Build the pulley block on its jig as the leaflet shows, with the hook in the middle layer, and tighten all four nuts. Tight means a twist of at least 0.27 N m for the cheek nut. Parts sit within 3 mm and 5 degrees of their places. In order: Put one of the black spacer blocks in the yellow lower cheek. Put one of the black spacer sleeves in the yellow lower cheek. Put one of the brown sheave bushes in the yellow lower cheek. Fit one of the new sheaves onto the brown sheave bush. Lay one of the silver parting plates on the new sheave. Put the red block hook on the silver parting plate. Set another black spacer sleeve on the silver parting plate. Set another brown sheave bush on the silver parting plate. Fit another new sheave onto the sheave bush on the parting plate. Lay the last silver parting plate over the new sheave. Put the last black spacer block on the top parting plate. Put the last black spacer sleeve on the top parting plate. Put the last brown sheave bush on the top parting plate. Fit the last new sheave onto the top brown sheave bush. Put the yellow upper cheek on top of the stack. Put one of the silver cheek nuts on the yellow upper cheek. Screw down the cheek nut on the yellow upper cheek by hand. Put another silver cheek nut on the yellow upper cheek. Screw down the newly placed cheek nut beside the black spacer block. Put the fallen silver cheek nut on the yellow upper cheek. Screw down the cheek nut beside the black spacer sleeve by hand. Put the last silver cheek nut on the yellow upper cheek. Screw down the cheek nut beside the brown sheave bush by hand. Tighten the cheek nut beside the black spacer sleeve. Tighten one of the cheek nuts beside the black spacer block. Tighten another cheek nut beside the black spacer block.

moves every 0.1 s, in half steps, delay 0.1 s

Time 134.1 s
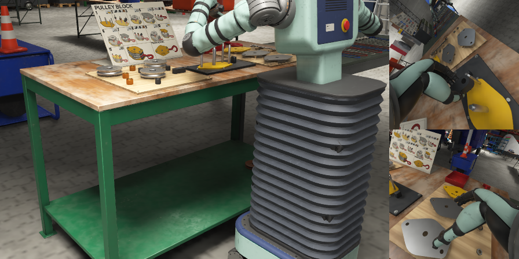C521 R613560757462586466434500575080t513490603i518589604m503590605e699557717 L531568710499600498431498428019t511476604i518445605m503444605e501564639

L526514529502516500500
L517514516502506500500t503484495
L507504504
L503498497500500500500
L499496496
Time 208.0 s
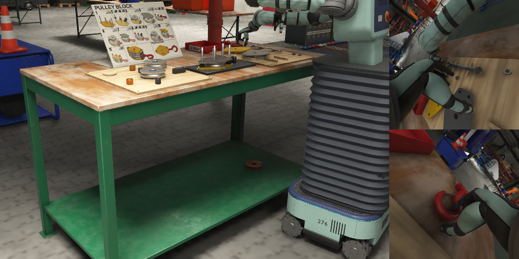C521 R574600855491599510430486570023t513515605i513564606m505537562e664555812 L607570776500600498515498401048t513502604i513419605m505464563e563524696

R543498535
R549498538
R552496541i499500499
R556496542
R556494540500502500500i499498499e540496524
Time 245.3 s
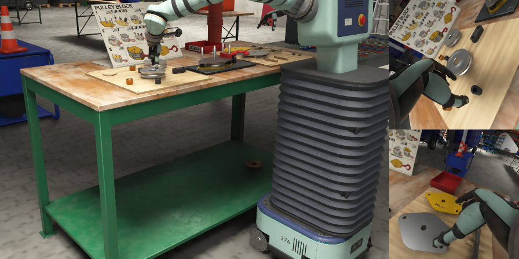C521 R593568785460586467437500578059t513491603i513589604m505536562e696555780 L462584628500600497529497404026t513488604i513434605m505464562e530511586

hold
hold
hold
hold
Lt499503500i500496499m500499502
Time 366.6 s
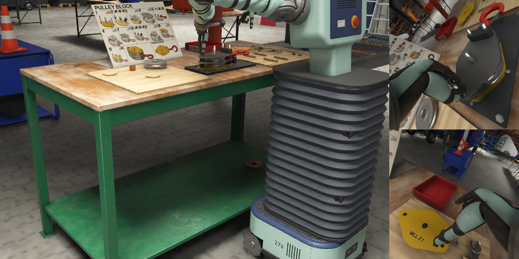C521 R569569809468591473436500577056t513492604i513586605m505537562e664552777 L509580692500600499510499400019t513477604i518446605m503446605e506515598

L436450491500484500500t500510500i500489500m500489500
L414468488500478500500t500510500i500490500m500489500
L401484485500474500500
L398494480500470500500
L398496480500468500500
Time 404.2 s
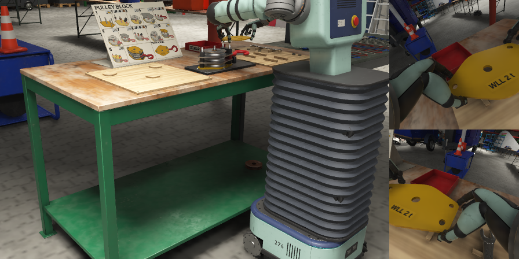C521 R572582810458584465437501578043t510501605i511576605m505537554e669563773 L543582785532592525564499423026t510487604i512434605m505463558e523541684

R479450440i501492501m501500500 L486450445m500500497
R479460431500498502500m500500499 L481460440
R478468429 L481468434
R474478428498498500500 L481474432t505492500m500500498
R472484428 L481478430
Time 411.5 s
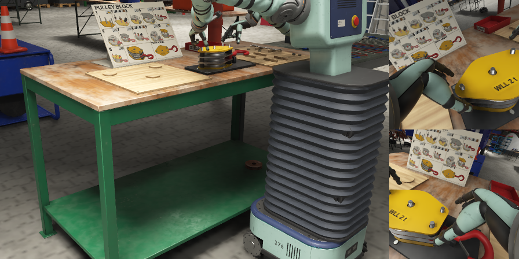C521 R542574723460584464434501575057t512492604i513587604m505537561e631569760 L507577691533591526566497425048t512502605i512420606m505463562e510513591

R531480594511478498500 L492470492497500505500
R530488599511476498500 L485470484495500505500
R530494599511476498500 L479474477495500505500
R530494599513476499500 L474478471494502507500
R533496598515474497500 L472484469494502509500
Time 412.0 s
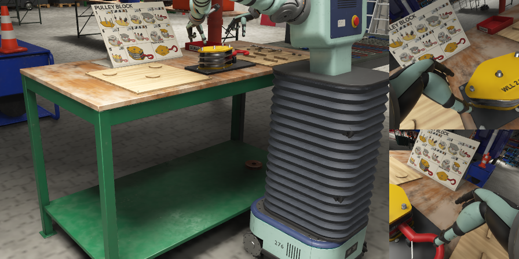C521 R550570748469588465420496559057t512492604i513587604m505537562e648561771 L503570688530593523566497425048t513502605i512419606m505463562e513508589

R534496598515472497500 L472490469494500509500
R541494596515472497500 L472494469492500508500
R551494590515472497500 L472496469492500508500
R564496579515470497500e539490507 L471494466492500508500
R575496567515470497500 L471494466491500510500
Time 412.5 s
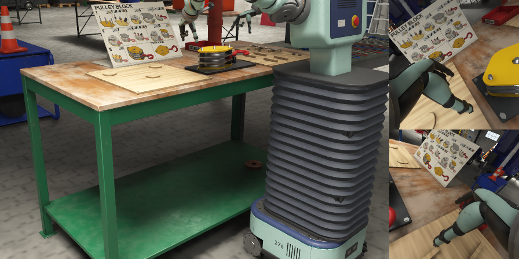C521 R563569777481594471406491533057t512492604i513587604m505537562e664555776 L494568678522596516565498424048t513502605i512419606m505463562e518502585

R586496547515470497500 L470496468491500510500
R598498529515470497500 L470496468492500508500
R604502512515470497500 L472496469492500508500
R605506500515470495500 L472496469491502510500
R603508489514470495500 L472498469494502509500
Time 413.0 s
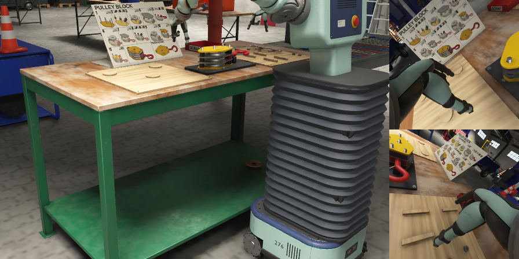C521 R586569787488597480401489507057t512492604i513587604m505537562e680552775 L485568670514599509565498424048t513502605i512419606m505463562e521500583

R605512483514470495500e578494475 L468498468494500509500
R605516480514472495500e577496469 L469498466492500508500
R604520475512472494500 L469498466492500508500
R600528476512474494500 L472498469494500509500
R594534477511474496500 L473496473494500507500e499508496
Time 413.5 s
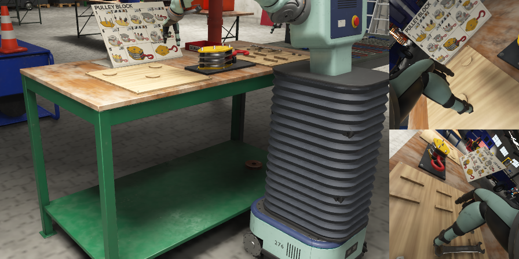C521 R614573783495599491402493479057t512492604i513587604m505537562e703550767 L476568661506600502565498424048t513502605i512419606m505463562e523498582

R587546481509476496500 L477496476495500505500
R573558488510478494500 L478498478497500505500
R548560495507484496500 L482498481
R525552498505490497500 L487496487
R511530498503494497500e498522491 L494498492
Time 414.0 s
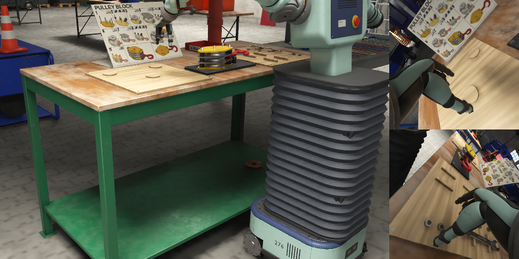C521 R634587780498600500409498459057t512492604i513587604m505537562e717553755 L469568655501600499565498424048t513502605i512419606m505463562e523498581

L499498496
hold
hold
hold
R502498499
R502500500 L502496500
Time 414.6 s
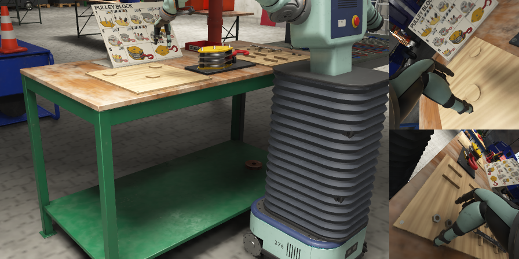C521 R636591780499600501410500457057t512492604i513587604m505537562e717556754 L468569654501600499565498424048t513502605i512419606m505463562e523498581

hold
R502498499
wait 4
Rt500499500i500501500
Rt500498499i500502499
Rt500497499
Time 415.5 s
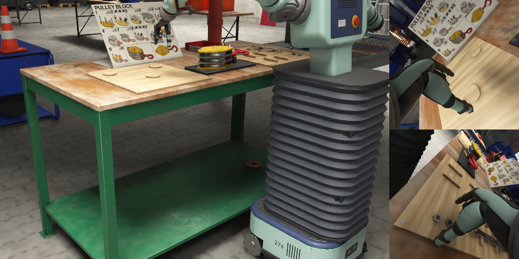C521 R636591780499600501410500457058t512492604i513588604m505537562e717556754 L469568654501600499565498424048t513502605i512419606m505463562e523498581

hold
hold
hold
hold
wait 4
R503508497500492500500t500508501i500496500
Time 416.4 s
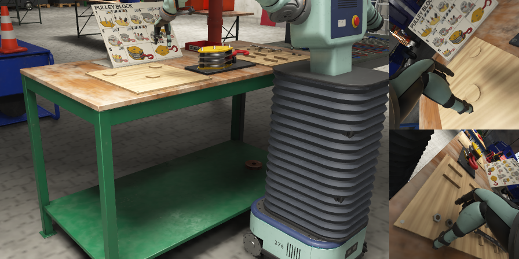C521 R636591780499600501410500457059t512489603i513585605m505537562e717556754 L469568654501600499565498424048t513502605i512419606m505463562e523498581

R506518493500482500500t501512498i500490493
R506520491500478500500t500515492i500489491
R506522491500478500500t500513487i500492488
R506524493500478500500t500510488i500493489
R505526495500480500500t501511493i501491494
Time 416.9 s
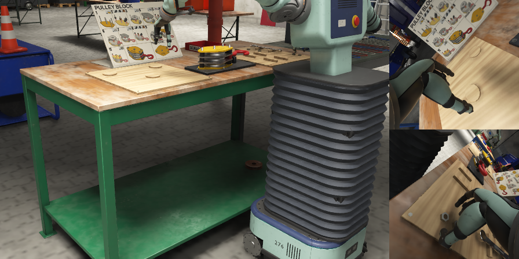C521 R637597778499600501418500442035t513507595i513572596m505537562e715559754 L469568654501600499565498424048t513502605i512419606m505463562e523498581

R503524497t501510497i501490497
R502516499t500503499i500498499
R502508499t500505499i501496499m500500499
Rt500501500i500497500m500500501
R500498498500498500500
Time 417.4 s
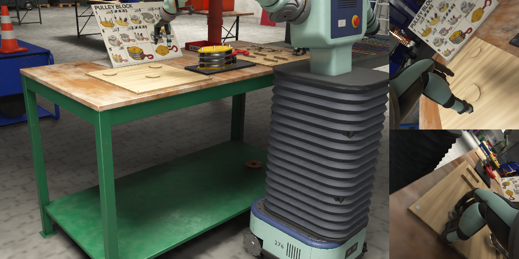C521 R637602778499600501423500437019t513517590i514561591m505537562e713562754 L469568654501600499565498424048t513502605i512419606m505463562e523498581

Rt500502500
Ri501496499m500500499
Rt500501500i500497500m500499500
Rt501506500i501493500
Rt501511500i500496500
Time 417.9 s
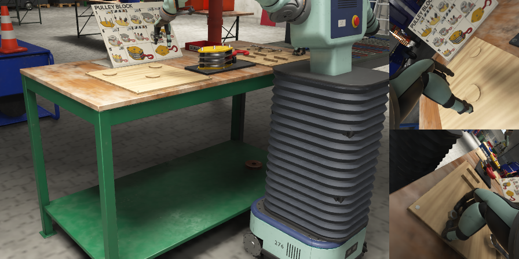C521 R637602778499600501423500436015t514519590i514557591m505536562e713562754 L468568654501600499565498424048t513502605i512419606m505463562e523498581

Ri501495500
Ri501495500m500501500
Rt500494500i500499500
Rt500496499i500497498m500500499
Rt500500498i500495497m500500497
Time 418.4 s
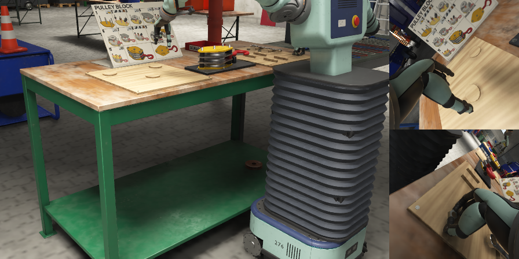C521 R637602778499600501423500436007t514525591i515553592m505537562e713562754 L468568654501600499565498424048t513502605i512419606m505463562e523498581

Rt500505497i501494497
R502496499m500500497
R502494499t501505499i501495499m500500497
R502492500i501494498
R502488500m500500497
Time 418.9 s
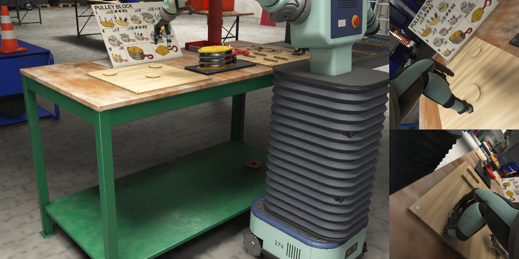C521 R637602778499600501423500436006t514525590i515551591m505537558e713561754 L469568654501600499565498424048t513502605i512419606m505463562e523498581

R502476499t501506498i501494497
R501458496
R494434492t500506498m500500498
R485414486e497460522
R467414474500498500500e485462529
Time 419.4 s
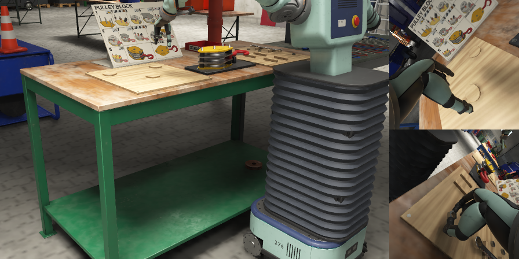C521 R636590777499600501423500436006t515525590i515551591m506537555e714555757 L469568654501600499565498424048t513502605i512419606m505463562e523498581

R448426461m500501498
R433442453500498502500
R424458449498496501500
R419472444498496501500
R415482443e416522536
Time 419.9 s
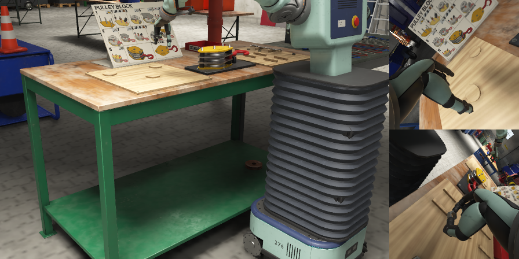C521 R616574764500600501425500434006t515525590i515551591m506538553e701548769 L468568654501600499565498424048t513502605i512419606m505463562e523498581

R412492445500498502500e409530530
R412498445500496502500e404528525
R413498441500496502500e401526520
R414498439500496502500e396522513
R412496438e394518506
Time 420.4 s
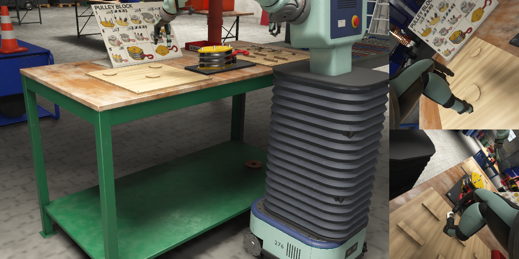C521 R594573751500600501427501432006t514525591i515550591m506538553e680553775 L468569654501600499565498424048t513502605i512419606m505463562e523498581

R411496440499496504500e394514498
R411498440e394512489
R411498440501498502500e393508481
R413496441501496502500e397504476
R414494439e400500470
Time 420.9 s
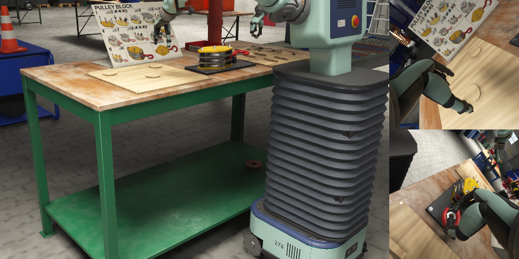C521 R569573735500600501429501430006t514525591i515550591m506538553e651556774 L468568654501600499565498424048t513502605i512419606m505463562e523498581

R416496439499498504500e406500464
R416498439499498504500e410498456
R419502442e415498451
R426506446501498502500e426500450
R446514459
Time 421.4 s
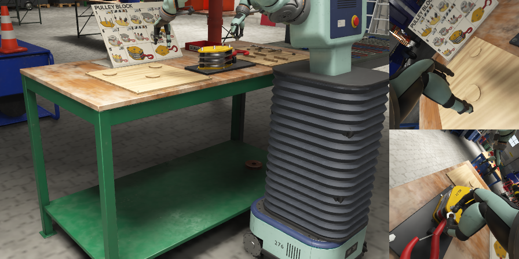C521 R546573719500600501431500428006t514525591i515550591m506538553e625554765 L468569654501600499565498424048t513502605i512419606m505463562e523498581

R467522474
R484516488
hold
hold
hold
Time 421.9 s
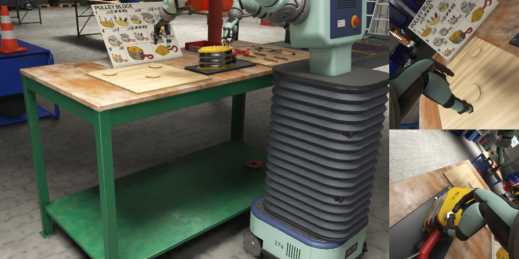C521 R539577715499600501431500428006t514525591i515550591m506538553e617556758 L468568654501600499565498424048t513502605i512419606m505463562e523498581

hold
R501498494
R500500492
R501502494
R503504497
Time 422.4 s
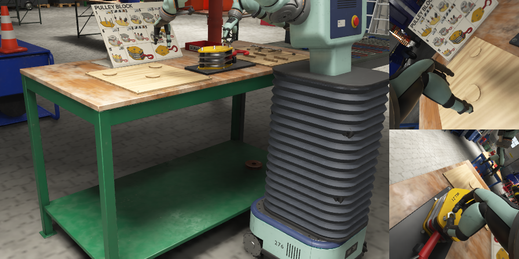C521 R538577713499600501431500428006t514525591i515550591m506538553e617556758 L468568654501600499565498424048t513502605i512419606m505463562e523498581

R502496500
R502496500
hold
hold
hold
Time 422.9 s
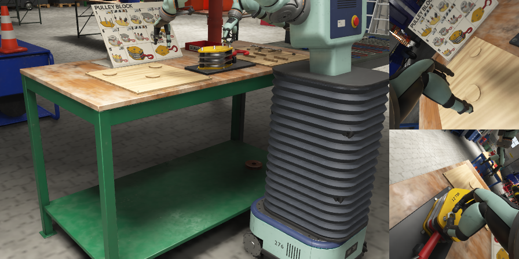C521 R538577713499600501431500428006t514525591i515550591m506538553e617556758 L468569654501600499565498424048t513502605i512419606m505463562e523498581

hold
hold
R502498499500500498500
R502498499501500496500
hold
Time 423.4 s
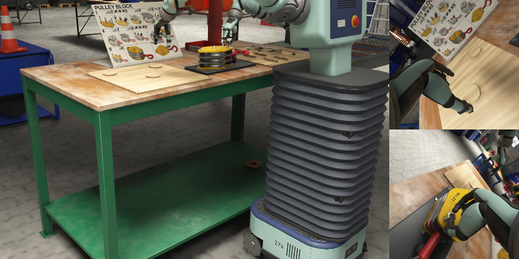C521 R538577713500600501431501428006t514525591i515550591m506538553e616556758 L468568654501600499565498424048t513502605i512419606m505463562e523498581

R500500500
hold
R503498497
R504498499
hold
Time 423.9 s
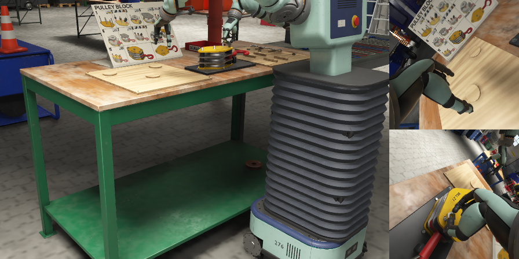C521 R538577713501600502431502428006t514525591i515550591m506538553e616555757 L468569654501600499565498424048t513502605i512419606m505463562e523498581

hold
R502498500
hold
R500498500
R500500500
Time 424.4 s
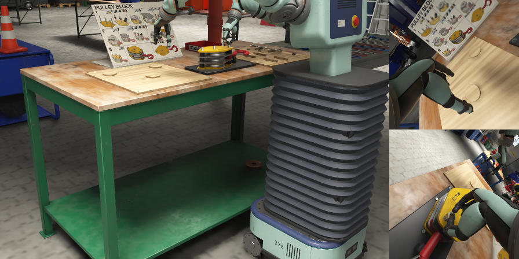C521 R538577714501600501431501428006t514525591i515550591m506538553e616555757 L468568654501600499565498424048t513502605i512419606m505463562e523498581

R500500498
hold
R502498499
hold
hold
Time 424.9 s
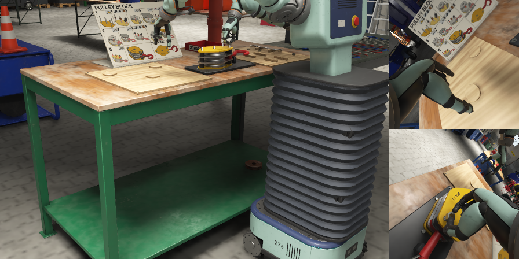C521 R538577714501600502431502428006t515525591i515550591m506538553e616555757 L468569654501600499565498424048t513502605i512419606m505463562e523498581

hold
hold
R500500498500500498500
R500502498
R502498499
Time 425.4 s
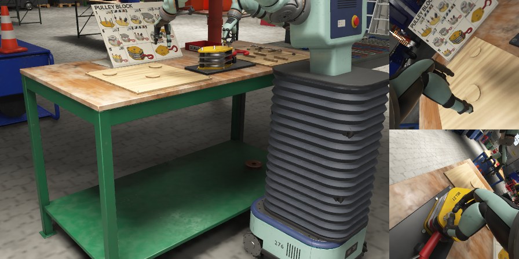C521 R538577714502600502431502428006t515525591i515550591m506538553e616555757 L468568654501600499565498424048t513502605i512419606m505463562e523498581

hold
hold
hold
hold
hold
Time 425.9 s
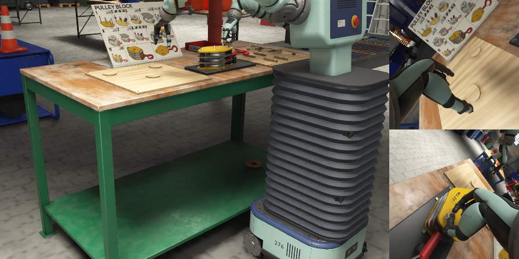C521 R538577714502600502431502427006t514525591i515550591m506538553e616555757 L468568654501600499565498424048t513502605i512419606m505463562e523498581

hold
R500498498t501507497i501495499
R500498498502500499500
R499498498
hold
R501498496i501494496
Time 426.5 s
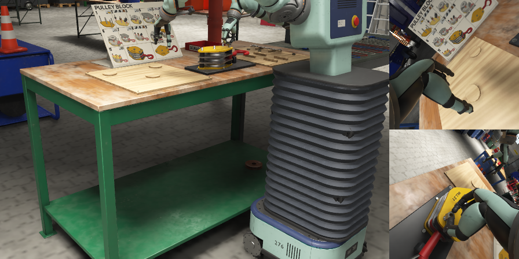C521 R538577713503600503431504428006t515525590i516550592m506538553e615554757 L468568654501600499565498424048t513502605i512419606m505463562e523498581

R505498497t500503500i500497499
R506498499
R502496500t500502500i500498500
Ri500498500
Rt500501500i500501500m500500502
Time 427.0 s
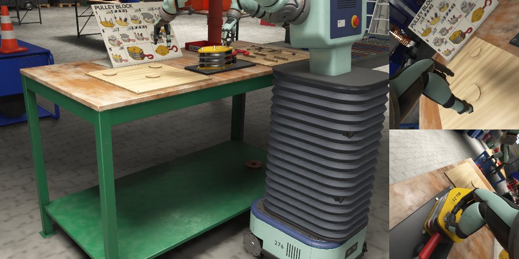C521 R538577713502600503431504428000t515532589i516544590m506538553e615554757 L468568654501600499565498424048t513502605i512419606m505463562e523498581

Rt500501500i500498500
Ri500502500m500500502
Rt499498502i499505502m500499506
Rm500499505
hold
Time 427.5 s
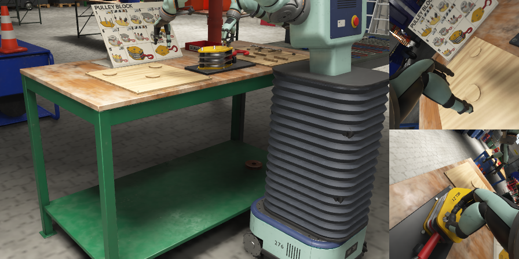C521 R538577713502600503431504428000t515532589i516545590m506537556e615554757 L468569654501600499565498424048t513502605i512419606m505463562e523498581

Rm500500502
Rt500499500m500500502
hold
Rm500500502
Rt500497500i500503500
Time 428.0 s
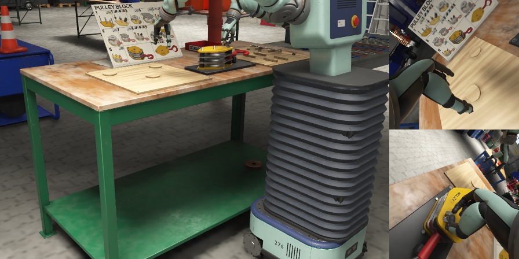C521 R538577713502600503431504428000t515530590i515549592m506536561e615554757 L468569654501600499565498424048t513502605i512419606m505463562e523498581

R504492499t500491501i499509500
R504488499t499486501i498514500
R500488498t499487501
R499490498
R497492495t500497499
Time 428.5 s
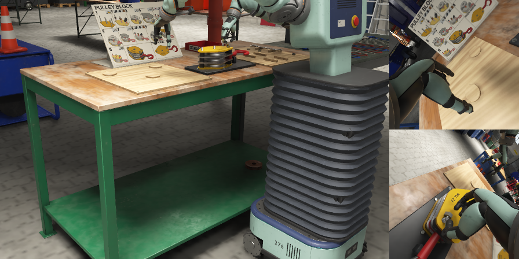C521 R537576713502600503431504428020t514517591i514562592m506536562e614553757 L468568654501600499565498424048t513502605i512419606m505463562e523498581

R495496495t500499499
hold
hold
R502496499
hold
R502498499
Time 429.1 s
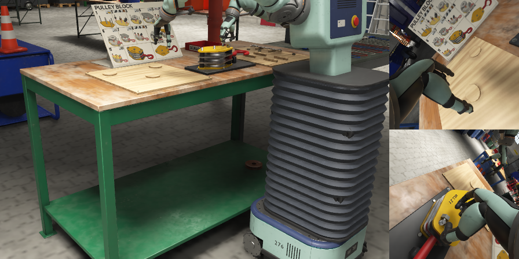C521 R536575712502600503431504428022t514515590i513563592m506536562e613552756 L468568654501600499565498424048t513502605i512419606m505463562e523498581

R503504497
R502510492
R498510491
R498508491
R497504493
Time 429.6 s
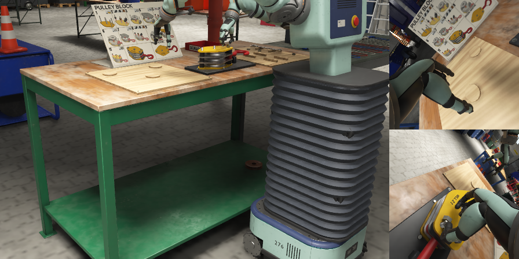C521 R535578710502600503431504428022t514515590i513563592m506536562e612554755 L468569654501600499565498424048t513502605i512419606m505463562e523498581

R499498496
R499496494
R497496493
R497494493
R497494493
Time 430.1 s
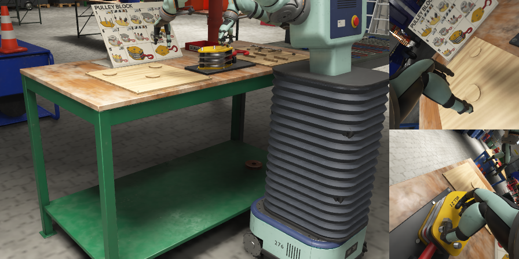C521 R534578709503600503431504428022t514515590i513563592m506536562e611553753 L468568654501600499565498424048t513502605i512419606m505463562e523498581

R499494494
R499494494
R499496494
R501494496
R504490501
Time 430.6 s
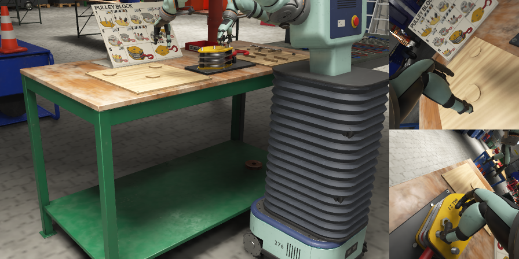C521 R533578707502600503431504427022t514515590i513563592m506536562e610553752 L468569654501600499565498424048t513502605i512419606m505463562e523498581

R506486501
R506490501
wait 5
R504496501
hold
hold
R506496501i500499500
